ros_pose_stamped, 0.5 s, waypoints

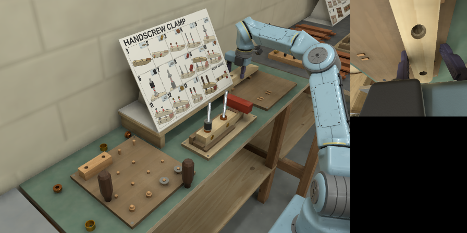R 578 -356 56, 0 -1 -100, 100 1 0, 54. Base. Camera 15 723 665, 54 -62 -57, -76 -65 0
pose: {position: {x: 0.5782, y: -0.3555, z: 0.0564}, orientation: {x: 0.704, y: 0.710, z: -0.002, w: 0.003}}
gripper: {position: 0.0535}
base: {forward: 0.0000, left: 0.0000, turn_left: 0.000}

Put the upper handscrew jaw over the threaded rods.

pose: {position: {x: 0.5792, y: -0.3558, z: 0.0552}, orientation: {x: 0.705, y: 0.710, z: -0.001, w: 0.003}}
gripper: {position: 0.0135}
base: {forward: 0.0000, left: 0.0002, turn_left: 0.000}
